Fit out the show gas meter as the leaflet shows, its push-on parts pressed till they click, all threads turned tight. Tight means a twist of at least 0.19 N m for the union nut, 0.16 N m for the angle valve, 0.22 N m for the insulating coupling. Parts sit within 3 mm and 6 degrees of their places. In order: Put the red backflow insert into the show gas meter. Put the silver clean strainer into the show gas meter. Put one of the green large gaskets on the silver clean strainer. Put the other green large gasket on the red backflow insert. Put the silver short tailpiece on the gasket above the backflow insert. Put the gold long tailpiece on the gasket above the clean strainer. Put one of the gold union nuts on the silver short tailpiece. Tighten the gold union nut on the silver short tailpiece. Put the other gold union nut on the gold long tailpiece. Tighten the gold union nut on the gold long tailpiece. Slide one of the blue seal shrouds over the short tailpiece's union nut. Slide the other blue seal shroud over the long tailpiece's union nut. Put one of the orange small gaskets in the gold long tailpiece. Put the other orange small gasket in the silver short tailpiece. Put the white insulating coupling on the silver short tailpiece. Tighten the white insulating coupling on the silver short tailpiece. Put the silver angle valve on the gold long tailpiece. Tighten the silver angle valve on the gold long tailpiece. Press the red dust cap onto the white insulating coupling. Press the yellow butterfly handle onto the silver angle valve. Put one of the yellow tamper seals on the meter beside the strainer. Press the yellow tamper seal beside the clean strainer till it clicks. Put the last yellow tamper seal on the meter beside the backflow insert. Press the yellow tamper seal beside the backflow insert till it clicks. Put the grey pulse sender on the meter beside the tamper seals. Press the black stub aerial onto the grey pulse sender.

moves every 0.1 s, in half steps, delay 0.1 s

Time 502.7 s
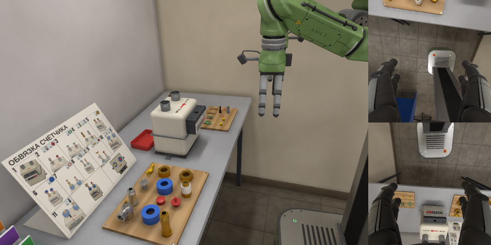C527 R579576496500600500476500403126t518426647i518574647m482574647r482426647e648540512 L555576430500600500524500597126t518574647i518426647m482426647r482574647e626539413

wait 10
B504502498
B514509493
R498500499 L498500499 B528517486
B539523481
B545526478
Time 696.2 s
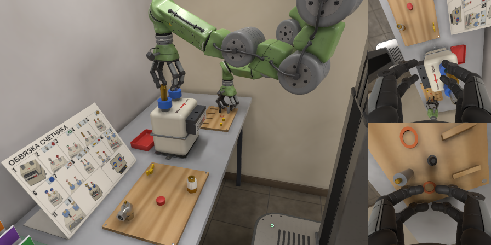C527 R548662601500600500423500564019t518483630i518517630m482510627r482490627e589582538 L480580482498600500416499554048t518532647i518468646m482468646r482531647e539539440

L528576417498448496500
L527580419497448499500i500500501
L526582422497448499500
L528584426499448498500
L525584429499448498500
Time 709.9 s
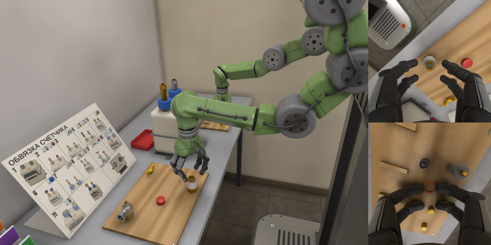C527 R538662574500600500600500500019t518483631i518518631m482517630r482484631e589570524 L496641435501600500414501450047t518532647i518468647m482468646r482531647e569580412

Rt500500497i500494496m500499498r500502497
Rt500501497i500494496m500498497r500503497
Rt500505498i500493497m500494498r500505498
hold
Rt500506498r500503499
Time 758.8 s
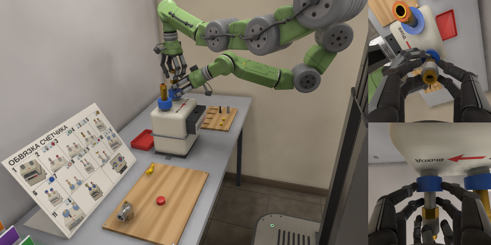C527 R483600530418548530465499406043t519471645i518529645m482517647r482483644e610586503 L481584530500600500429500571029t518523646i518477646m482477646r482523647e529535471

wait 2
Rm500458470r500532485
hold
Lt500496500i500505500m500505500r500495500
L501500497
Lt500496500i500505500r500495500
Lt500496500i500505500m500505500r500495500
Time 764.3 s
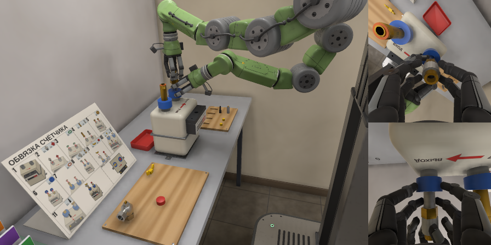C527 R483600529419550531463498407042t518471645i518528645m482516646r482482645e609586503 L482584530500600500462500592031t518524647i518477647m482477647r482524647e529534471

L498498496500468500500t500495500i500506500m500506500r500494500
L499498498500468500500t500495500
L501496497501474502500t500495500i500506500m500506500r500494500
Lt500495500i500506500m500506500r500494500
L503498497500496500500t500495500i500506500m500506500r500498500
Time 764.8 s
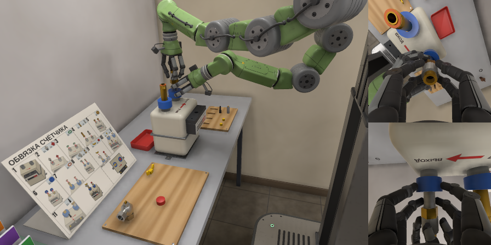C527 R483600529419550531464499407042t518471645i518528645m482516646r482482645e609586503 L481584530500600501439499579019t518518647i518483647m482483647r482518647e529535471

Lt500495500i500506500m500506500r500499499
Lt500500499i500506500m500501500
Lt500494497i500508496m500510496r500488496
Lt500481491i500525486m500527486r500470486
L502498499t500470483i500538473m500540473r500457473
Lt500468481i500542469m500544468r500454468
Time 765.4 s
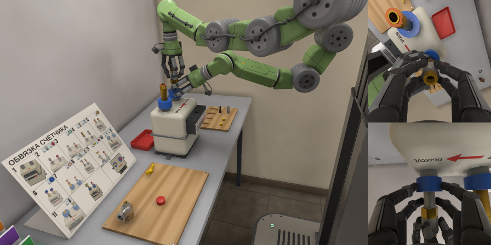C527 R483600529419550531464499407042t518471645i518528645m482516646r482482645e609586503 L481584530500600500438500579009t519514646i518489646m482487647r482516647e529535471

Lt499472482i500540470m500543469r500455469
Lt498475484i500540471
Rt500531488r500535481
hold
L502492499
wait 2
L502488499
L502486499501504502500
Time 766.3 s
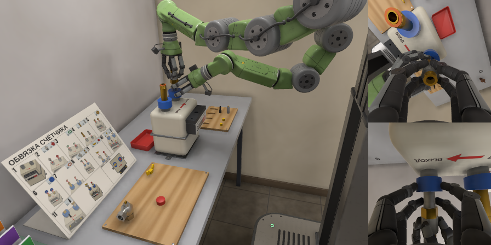C527 R483600529419550531464499407042t518471645i518529645m482516646r482482645e609586503 L481584530500600500438500579001t520507644i518490645m482488646r482515646e529535471

L502486499501520502500
L502486499503536501500
L502486499503546501500
L502486499501548502500
L500486500501548502500
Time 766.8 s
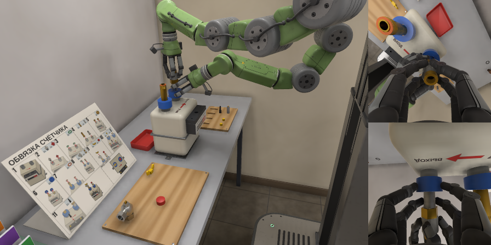C527 R483600529419550531463499407042t518471645i518529645m482516646r482482645e609586503 L481584530501600500457500590000t521506643i518490645m482490646r482514646e529534471

L500486500503546501500
L500486500503536501500
L500486500502526504500
L501486502502520504500
L501486502503518503500
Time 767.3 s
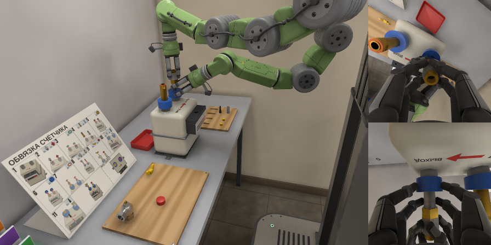C527 R483600529419550531463498407042t518471645i518529645m482517646r482482644e609586503 L481584530501600500489501599000t522505643i518490645m482492645r482514646e529533471

L501486502503518501500
L501486502503520501500
L501486502503520503500
L501486502503518503500
L501486502503518501500
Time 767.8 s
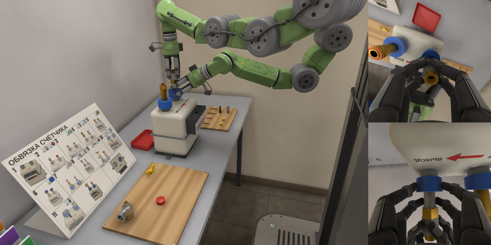C527 R483600529420551531463498407042t519471645i518529645m482517646r482482644e609586503 L481584530501600500504500600000t522505643i518490645m482492645r482514646e529532471

L501486502503520501500
L501486502503520503500
L501486502503518503500
L501486502503512501500
hold
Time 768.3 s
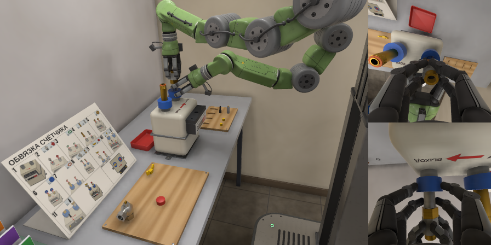C527 R483600529419550531463498407042t518471645i518529645m482517646r482482644e609586503 L481584530501600499518500598000t522505643i518490645m482492645r482514646e529532471

hold
Rt500524492i500464485m500466478r500527487 L503484501t497479486i500540471m500537471r500457471
R504498498t500508498i500487497m500487495r500510497 Lt497486491i500530481m500527481r500467480
Rt500499500i500501500m500501500r500500501 Lt497503499i500508495m500505495r500489494
Rt500499500i500501500r500499500 Lt497516503i500490501m500487501r500507500
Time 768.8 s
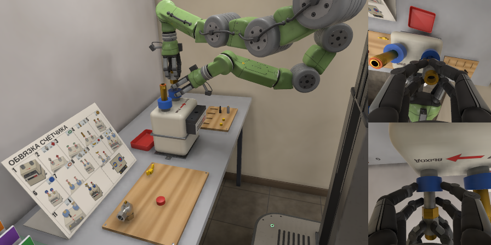C527 R484600529419550531463498407044t518470645i518529646m482518646r482482645e610586503 L481584530501600499520500598000t522505643i518490646m482492645r482514646e529531471

Rt500499500i500501500m500501500r500498500 L503484501t497518503i500487501m500485501r500509500
Rt500498500i500501500m500501500r500498500 L503480501t497512504i500492502m500490502r500504501
Rt500494500i500505500m500506499r500493500 L505476496t498509502i500492501m500490501r500506501
R502496499t500489500i500510500m500519499r500483501 L502462495t499508500i500491500m500490500r500508500
R515490494t500492501i500508501m500520500 L500444494t500508500i500491500r500509500
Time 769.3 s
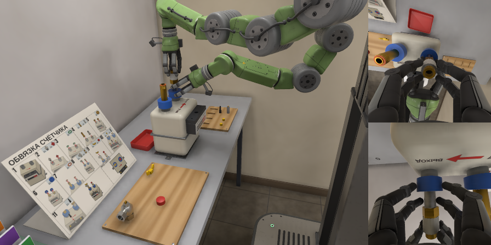C527 R484600529419549531463498407053t518465646i518534646m482523646r482477645e610586503 L481579531500600501521499598029t519523647i518478647m482477647r482522647e529529471

R531482487t500497501i500504500m500514500r500488501 L498438486
R547470478t500502500m500505500 L494450464500496500500t500502500m500498500
R556464473t500502500i500499500 L488468440500484500500
R548468465500496500500r500498500 L482488419500450500500
R531476455500492500500e519496499 L476504404499418498500e495524446
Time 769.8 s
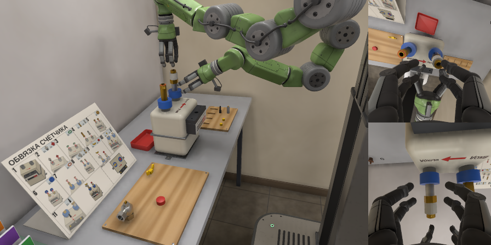C527 R494593525419549530464498407063t518461646i518539646m482539646r482462646e618585502 L478567522500600501511499599044t519530647i518470647m482470647r482529647e528524467

R510482440500488500500e509498507 L471518399499402498500e497520441
R492490428500486500500e496498506 L470524402497400499500e500522442
R474500426500486500500e477500503 L473530403497400499500e499528446
R460508430500486500500 L473532403499398498500e498528447
R453514450500488500500 L474534405499398498500e498526449
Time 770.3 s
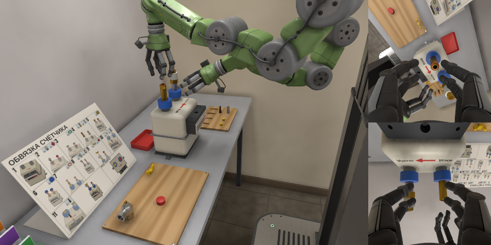C527 R493591508416549521475498403063t518461646i518539646m482539646r482461646e619584503 L471572496499600502429498570044t519530647i518470647m482470647r482529647e529532451

R449518471500490500500 L476536404497398499500e499524451
R444526491e472508496 L476538406497400499500e500526452
R441528505t500503500i500497500m500497500r500503500e477500497 L475538409499400498500e497534456
R452524509t500505500i500495500m500495500r500505500e457498496 L476540410499400498500
R464518508500500500500i500495500 L477544412497400499500
